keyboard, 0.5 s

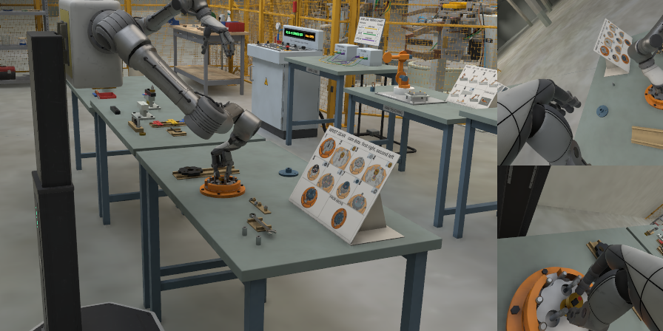R -86 685 2215, 1 100 -1, -79 1 61, 12, tips 15 30 134, 17 67 136, 7 48 71, -11 45 63. L -129 276 2574, 0 100 0, -89 0 46, 104, tips 9 10 133, 25 -112 135, 6 -113 135, -11 -113 131. Base. Camera 743, 0 28 96, 100 -2 0

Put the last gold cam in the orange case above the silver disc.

R> f7 x12
